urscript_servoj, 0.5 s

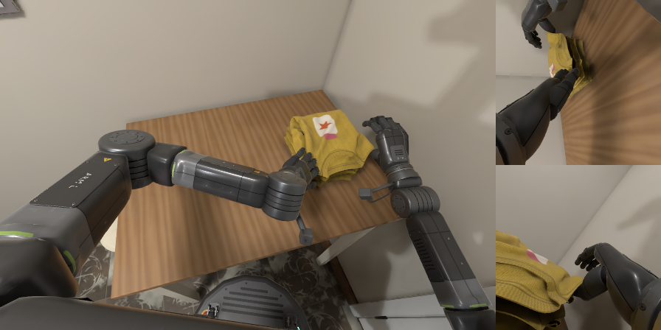R joints 5 33 -8 100 29 1 1, 565 -282 113, 85 16 -50, 48 15 87, 43, tips 15 18 124, 21 76 125, 4 76 125, -12 76 121, -28 78 109. L joints 68 12 -95 112 16 -89 38, 414 -49 62, 43 37 -82, -62 78 3, 30, tips 55 -104 74, 27 -143 95, 5 -154 102, -18 -145 97, -40 -122 85. Torso joints 283. Base. Camera 89 7 583, 57 7 -82, 12 -99 -1
servoj([0.0861, 0.5687, -0.1459, 1.7492, 0.5108, 0.0130, 0.0096]) # right
rq_move(140) # right
set_thumb([0.015, 0.018, 0.124]) # right
set_index([0.021, 0.076, 0.125]) # right
set_middle([0.004, 0.076, 0.125]) # right
set_ring([-0.012, 0.076, 0.121]) # right
set_little([-0.028, 0.078, 0.109]) # right
servoj([1.1788, 0.2012, -1.6562, 1.9556, 0.2776, -1.5478, 0.6603]) # left
rq_move(176) # left
set_thumb([0.055, -0.104, 0.074]) # left
set_index([0.027, -0.143, 0.095]) # left
set_middle([0.005, -0.154, 0.102]) # left
set_ring([-0.018, -0.145, 0.097]) # left
set_little([-0.040, -0.122, 0.085]) # left
set_torso([0.283])
set_base([0.000, 0.000, 0.0000])

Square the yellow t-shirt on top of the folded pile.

servoj([0.0985, 0.6087, -0.1752, 1.7380, 0.4980, 0.0448, -0.0003]) # right
rq_move(133) # right
set_thumb([0.015, 0.016, 0.124]) # right
set_index([0.021, 0.077, 0.125]) # right
set_middle([0.004, 0.077, 0.125]) # right
set_ring([-0.013, 0.079, 0.121]) # right
set_little([-0.028, 0.081, 0.109]) # right
servoj([1.1808, 0.1980, -1.6569, 1.9534, 0.2824, -1.5511, 0.6564]) # left
rq_move(178) # left
set_thumb([0.056, -0.104, 0.074]) # left
set_index([0.028, -0.142, 0.098]) # left
set_base([0.000, 0.000, -0.0001])
